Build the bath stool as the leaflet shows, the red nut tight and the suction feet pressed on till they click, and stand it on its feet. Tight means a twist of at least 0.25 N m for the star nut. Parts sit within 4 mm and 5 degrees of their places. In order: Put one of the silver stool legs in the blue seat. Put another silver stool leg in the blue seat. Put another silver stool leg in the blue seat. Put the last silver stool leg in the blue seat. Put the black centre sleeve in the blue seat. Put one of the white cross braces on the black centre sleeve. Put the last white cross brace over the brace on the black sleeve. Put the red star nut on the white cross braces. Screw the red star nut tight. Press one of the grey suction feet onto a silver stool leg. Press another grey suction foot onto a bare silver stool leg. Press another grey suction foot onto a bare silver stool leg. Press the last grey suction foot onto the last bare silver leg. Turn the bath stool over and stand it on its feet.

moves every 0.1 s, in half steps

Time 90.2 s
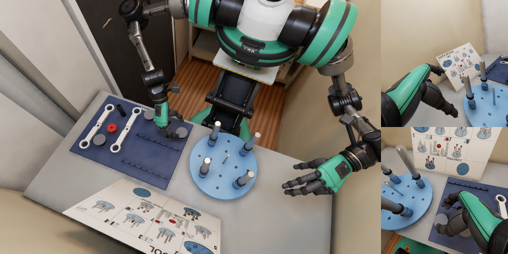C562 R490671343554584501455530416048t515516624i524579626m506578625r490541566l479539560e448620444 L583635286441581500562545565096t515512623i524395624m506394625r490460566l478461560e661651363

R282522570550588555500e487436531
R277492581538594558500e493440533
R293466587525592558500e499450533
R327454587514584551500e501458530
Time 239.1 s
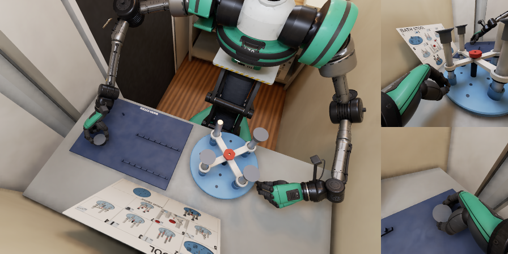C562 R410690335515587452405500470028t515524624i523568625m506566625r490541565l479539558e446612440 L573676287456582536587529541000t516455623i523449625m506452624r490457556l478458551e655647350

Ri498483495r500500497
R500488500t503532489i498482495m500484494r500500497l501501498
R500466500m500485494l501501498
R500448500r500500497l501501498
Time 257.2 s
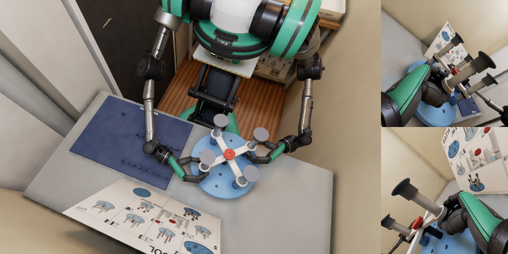C562 R521672301599503514514500401027t514525624i520571626m504563624r488562621l472564609e465647398 L567670322406502533533500594029t513473624i521423625m504434625r487433621l473430609e641654409

R500432503510500501500e466492516 L500428503509502502500t505474491i500516497m501508497r500503499l500502500e531472497
R499430504519500503500 L500426503517502504500t505471489i500518497m501509497e535468496
R497438503527500505500 L502432501526502506500t506470488i500519496r500503499e535466490
R499450504532502506500 L501442498533504507500t506469488i499520496m500510497l500502500e534466487
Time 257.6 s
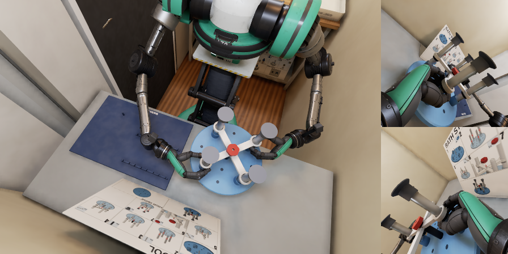C562 R521659301599504514514514402027t514525624i520571626m504563624r488562621l472564609e456643401 L568656322406496534534489593029t513472623i521423625m504434625r487433621l473431609e647647408

R498458506535504506500 L501448498533506507500e534466482
R496462507535504506500 L500452497533506507500
R498464509533504504500 L501454496535506506500
R498466509533504504500 L501456496535506506500
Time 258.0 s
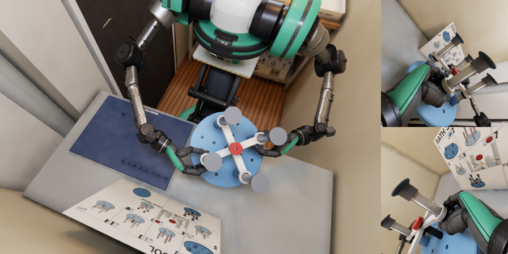C562 R520651302599505512509538408027t514525624i520571626m504563624r488563621l472564609e447634401 L568645321407483534538467587028t513472624i520423625m504435625r487433621l472431610e654640404

R499470510536504504500 L503460497535506506500
R498472509536504504500 L501464496535508506500
R497474510534506503500 L502466494533508504500
R497476513534506503500 L501466493533508504500
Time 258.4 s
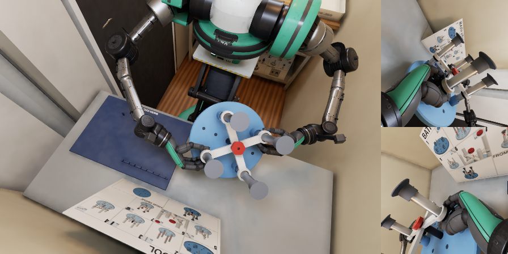C562 R520646304599505509505560420027t513525624i520571626m504563624r488563621l472565609e442624400 L568637319409472532542448574028t513472624i520423625m504435625r487433621l472431610e658634399

R497476513534506503500t506534487r500496499 L500468494533508504500e508484478
R497478513534506503500 L501470493536508504500e505490478
R500478513534506503500 L501472493536508504500e505490478
R500482513536506501500 L501476493534508503500e504492477
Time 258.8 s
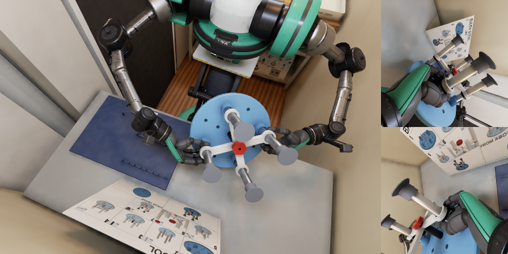C562 R519642307600505506499578438027t514525624i520571626m504563624r488563622l472565609e439615399 L569631317412462528547432556028t513472624i520423625m504435625r487433621l473431610e660631395

R500480513536506501500 L502474491534508503500e502492476
R500482516534508500500 L499476492534510503500e502494476
R500482516534508500500 L499478492534510503500e501496474
R500486516535506498500 L499480492534508503500r501504499l499503499e501492474
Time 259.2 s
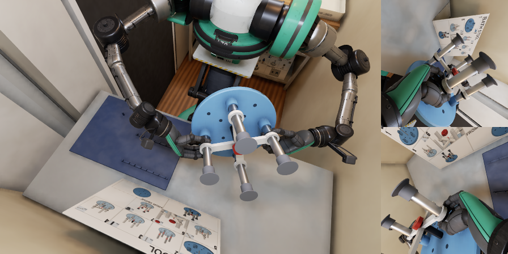C562 R519639309600505501496591459027t514525624i520571626m504563624r488563622l472565609e438608398 L569627315413456523550421535028t513472624i521423625m504435625r487433621l473431610e660629390

R500486516535506498500 L499482492536508501500e502490476
R500486516535508498500 L499484492534510500500e498496475
R500488516535508498500t507533488r500495498 L499486492534510500500e495502475
R500488516534508497500 L499486492536508501500e495502478
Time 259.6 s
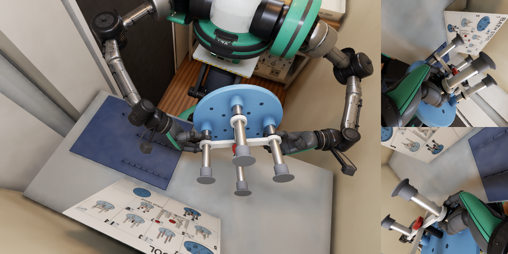C562 R519637312600505497495599484027t514525624i521571626m504563624r488563622l472565609e438604397 L569624312414451516551415512028t513472624i521423625m504435625r488433621l472431609e660628385

R500490516534506497500 L498488493537508500500e495502478
R503492515535506496500 L498488490535508498500e494504476
R503492515535508496500 L498490490533508499500e492504475
R501494514535508496500 L496494492533508499500e492504475
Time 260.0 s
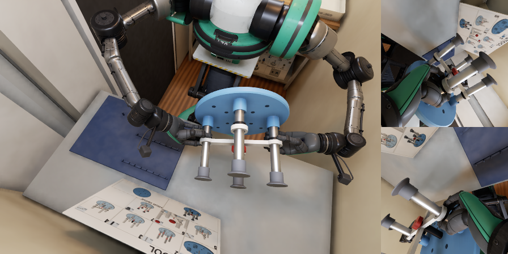C562 R520636315600504493497600509027t515526624i521571626m504563624r487563621l472565609e439602396 L569623309414450508549414487028t514472624i521423625m504435626r488433621l472431609e658629380

R501494514535508496500 L496494492535508498500e491504477
R503496515536508494500 L496496492537508497500e491504477
R503496515535508493500 L496498492534508497500e491504477
R503500515535508493500 L498502493534508497500e490506478
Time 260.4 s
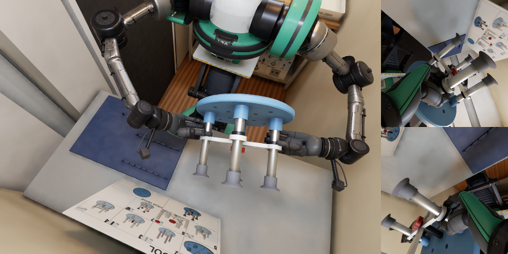C562 R520635318599503488501594533026t515526624i521571626m504563624r487563621l473565609e440601395 L568623307412452501544418463028t514471624i521423625m504434626r488433621l472431609e657630375

R504498514535508493500e505516497 L496500492535508496500e487508478
R504500514535508493500l499498500e505522497 L496502492535508496500e486510480
R503504515535508493500e505524497 L495506493535508496500e486512480
R504504514533506491500e507528498 L495508493535506496500e486514483
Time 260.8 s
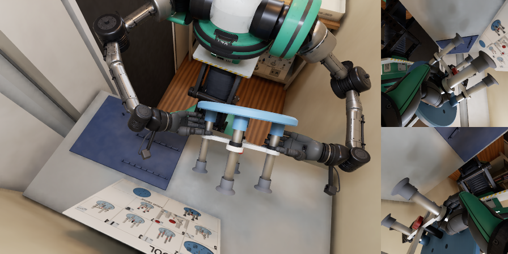C562 R521636321599502483508583556026t516526624i520571626m504563624r487563621l473565609e441605394 L568625304410458495537428442028t514471624i521423625m504434626r488433621l472431609e654631370

R504504514533506491500e507528498 L495510493534506494500e487508484
R504508514533508491500e507522495 L497514495534506494500
R505510512535508490500t502532488l498497500 L497516495534506494500t505471489l500502500
R505514512535506490500i501481494m500495498 L497518495535506493500
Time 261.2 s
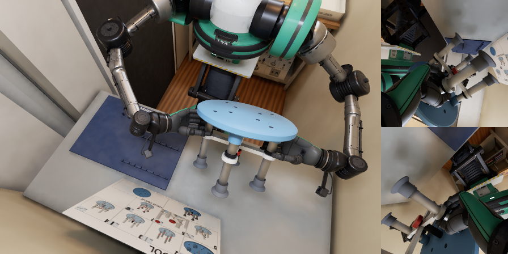C562 R521638323598500479516566573024t519527624i520567625m504564624r487563621l473566609e442610394 L567629302407465489530442424028t515471624i521423625m504434626r488433621l472432609e652631366

R504516511533506491500e508532499 L497522495535504493500
R504518511533506491500t499531488l498496500e510536501 L497526495535504493500
R504524511533504491500 L495532496535504493500
R502528510533504491500t497531488i500482494 L497536497533502491500t503471489r500505498
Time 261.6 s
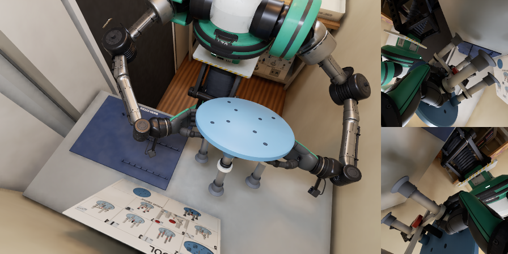C562 R522642325597498475523545586023t519527624i521567625m504563624r488563621l472565609e444616394 L566636300404475486523461411028t516471624i521423625m504434626r488433621l472432609e649631362

R504534508535504490500e518542500 L497544497533502491500
R502542507532502490500e524546499 L498548499532502493500
R502550507529502490500 L497556500529500493500
R502546504521502494500t496531488l499498499 L497552500524500494500t501471489r500504499l501501500
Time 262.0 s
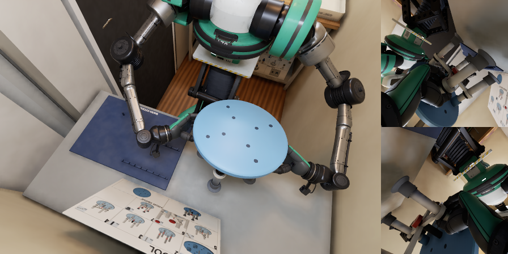C562 R523652326596497472528522594023t519527624i521567625m504563624r488563621l472565610e449625394 L566648300402486484519481404028t516471624i521423625m504435626r488434621l472433609e646634360

R502534504513500498500 L499538502514500496500
R500518503506500500500t495531488l500498500 L499520502506498500500
R502506504503500500500t495531488l500496500
L500498503502498501500
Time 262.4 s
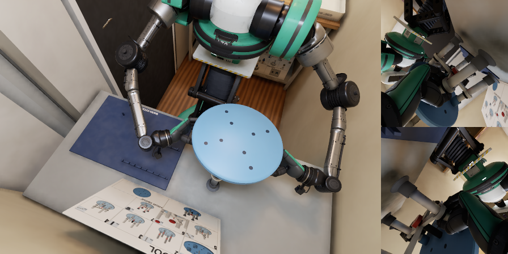C562 R523657326596497472528515595019t512530623i521565625m504562623r488561621l472564609e452628393 L566654300402489483518486403028t516471624i521423625m504435626r487434621l473433609e644636360

Rt501529489i500481495m500493498l499495499
Lt499471489i500520496m501511495l499501500
hold
R499496502t502531488i499484495m501496499l500496499
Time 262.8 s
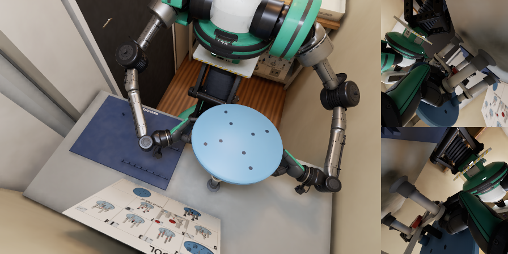C562 R523657326596497472528515595018t512529624i522563626m504560623r488560620l472563609e452628393 L566654300402489483518486403028t516472624i521423625m505435626r487434621l473433609e644636360

hold
hold
Rt503531487i499484494m500496498
Lt498471489i499519496l501500500
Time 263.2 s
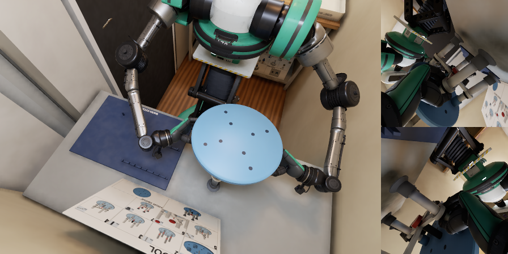C562 R523657326596497472528515595018t513529624i521563626m505560624r488560620l472562609e452628393 L566654300402489483518487403028t516472624i521423625m505435626r487434621l473434609e644636360

L499494502
Rt504531488r499499500l499496500
hold
hold
R498504496504500501500 L498504496504498501500
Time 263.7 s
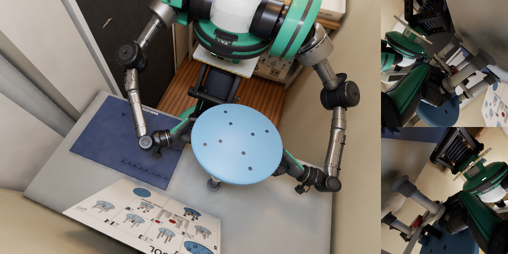C562 R523657326596497472528516595018t513529624i521564626m504560623r488560620l472562609e451628393 L565654300402489483518487403028t516472624i521423625m505435626r487434621l473433609e644636360

R495510488510500501500 L496512489507498501500
R494512485513500500500 L494516485508498499500
R494512485510500501500 L494516485508498499500t497472489l499501500
R496510489507500501500 L496516489507498501500
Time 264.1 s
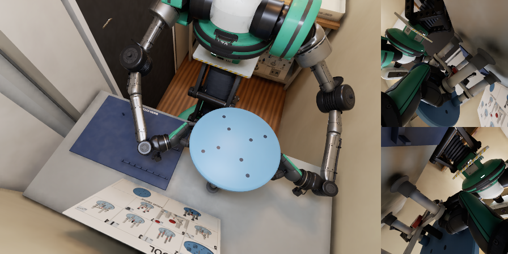C562 R521660323596498472528509596018t513529624i521564626m504560623r488560620l472562609e457629389 L565658297402491482518493402028t516472624i521423625m505435626r487434621l473433609e640638357

R497508495507502501500t505531487 L496514492506498502500
R498508499 L497510497504498501500
R499506502 L498506499
R500504503 L500504500
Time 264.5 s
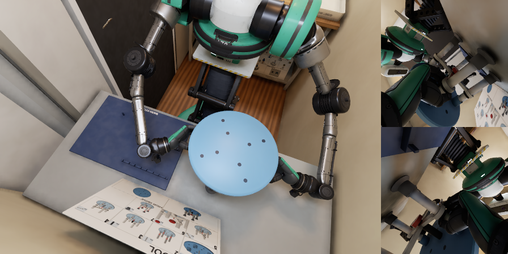C562 R521662321596499472528506596018t513529624i521564626m504560623r488560620l472562609e459629388 L564661295402492482518496402028t516472624i521423625m505435626r487434621l472434609e637640356

R500504503 L499504502
R500502503 Lt496472489r501504498
hold
hold
R499502502t504524492i500487496m500497499r499500501l499498499 L500498500t497478493i500514498m500508497r500503499
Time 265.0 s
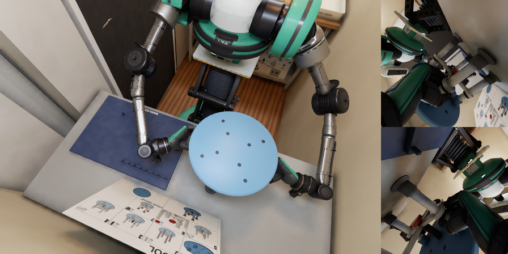C562 R521663322596499472528507596018t513529624i521564626m504560623r488560620l472562609e460630388 L564662295402492482518496402028t516472624i521423625m505435626r488434620l472434609e637640356

Rt501508498i500496499m500499500r500500501l500499500 Lt498493498i500505499m500503499r500501500
Rt500499500i500501500m500501500r500501500l500501500 Lt500501500i500499500m500499500r500499500l500499500
Rt500499500i500501500m500501500l500501500 Lt500501500r500498500l500498500
Rt500499500i500502500m500502500r500502499l500502500 L499500502t500501500i500498500m500498500r500498500l500497500
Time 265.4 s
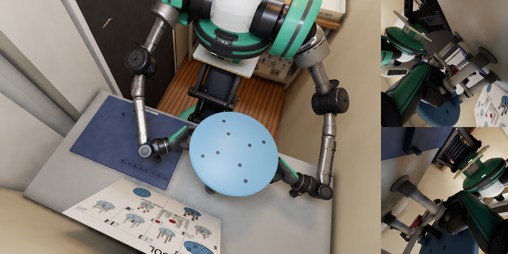C562 R521663322596499472528506596022t513526624i521565626m504561624r488560620l472563609e460630388 L564662295402491481519496402031t516474624i521422625m505433626r488433620l473433609e637641356

Rt501499500i500502500m500503500r500503500l500503500 Lt500502500i500497500m500497500r500497500l500497500
Rt501495500i501506500m500506500r500508500l500507500 Lt500507500i500493500m500493500r500493501l500493500
Rt502489500i501512500m500512501r500511501l501511500 Lt500514500i500487500m500487500r500488501l500487500
Rt502485500i501519499m500516501r499518501l500513500 Lt500517500i500485500m499485500r500486501l500482500
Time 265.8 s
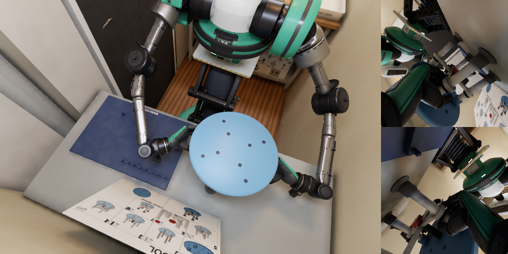C562 R521663322596500471529506596033t514521624i521571626m504568624r488568620l472570610e460630388 L564662295402491481519496402045t516480624i521415625m505426626r488426621l472425609e637641356

Rt501484500i500522498m500517501r500517501l500520500 Lt499518500i500484500m499484500r500484501l500484499
Rt501485500i500517499m500518501r500516501l500519498 Li500491500m499487499r500486500
Rt500490500i500508500m500513500r500513500l500513497 Li500498500
Ri500501501 Li500503500
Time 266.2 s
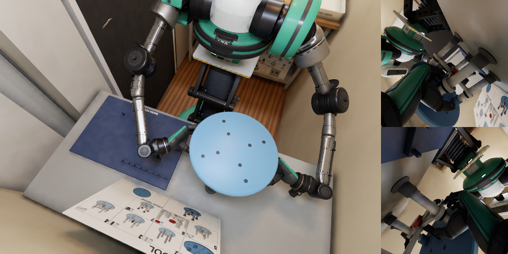C562 R521663322596500471529506596073t515503624i521594625m504590626r488588622l472592608e460630388 L564662295402491481519496402078t515498624i521400625m504409625r488408622l472409608e637641356

Li500504500
Li500504500
Li500504500
Li500503500
hold
R499500502 L503500500
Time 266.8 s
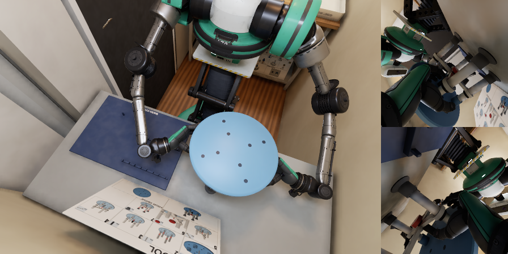C562 R521663322596499471529506596076t515501624i521592625m504592625r488592621l473591608e460630388 L564662295402491481519496402076t515498624i521407625m504408625r488407621l472409608e637641356

R482500506 L520498504
R464498512e481506513 L542498509
R452498514e479510519 L555498515
R446498517 L561498520
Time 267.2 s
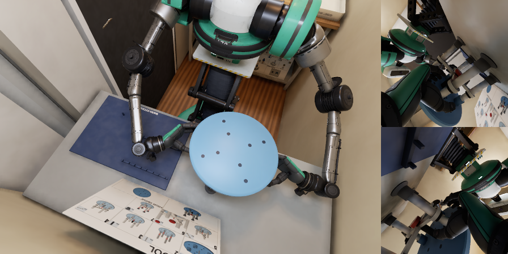C562 R515663324596500471529506596076t515501624i521592625m504592625r488592621l473591608e457631390 L572662297402491481520496402076t515498624i521407625m504408625r488407621l472409608e641639358

R447492526 L562494532
R452486532 L559492547
R464482533 L553488561
R480482530 L547486566
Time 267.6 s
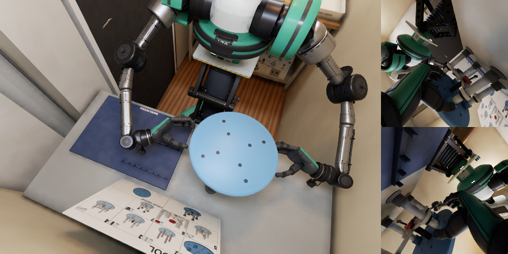C562 R505661330596500471529506596076t515501624i521592625m504592625r488592621l473591608e448631397 L584661306402492480520496402076t515498624i521407625m504408625r488407621l472409608e651631366

R492490519 L536488557
L525490539
L512494520
L505498507500502500500
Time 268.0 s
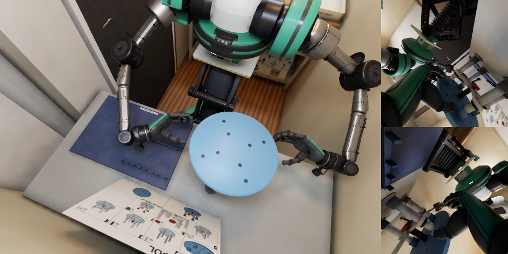C562 R504660332596499471529506596076t515501624i521592625m504592625r488592621l473591608e446631400 L590659315402492480520496402076t515498624i521407625m504408625r488407621l472409608e658623372

hold
R500498500
hold
hold
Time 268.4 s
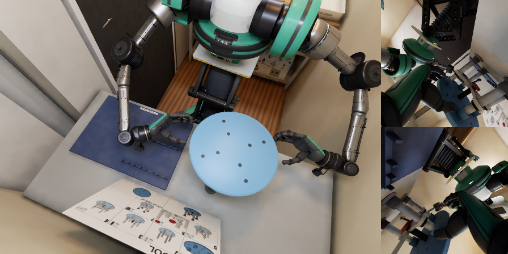C562 R504660332596499471529506596076t515501624i521592625m504592625r488592621l473591608e446630400 L590659315402492481519496402076t515498624i521407625m504408625r488407621l472409608e658623372

hold
hold
hold
hold
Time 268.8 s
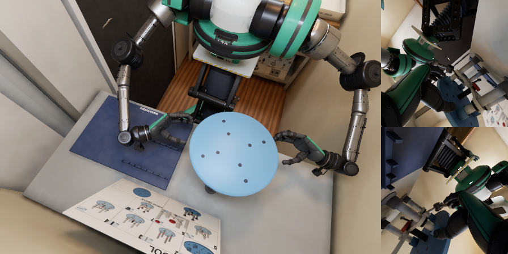C562 R504660332596499471529506596076t515501624i521592625m504592625r488592621l473591608e446630400 L590659315402492481519496402076t515498624i521407625m504408625r488407621l472409608e658623372

hold
hold
hold
hold
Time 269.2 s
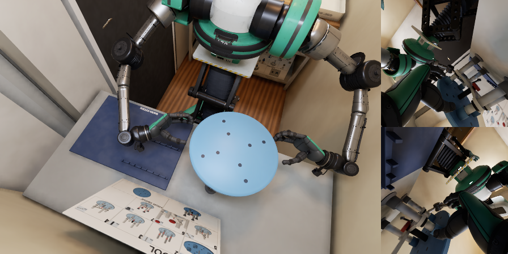C562 R504660332596499471529506596076t515501624i521592625m504592625r488592621l473591608e446630400 L590659315402492481519496402076t515498624i521407625m504408625r488407621l472409608e658623372

done
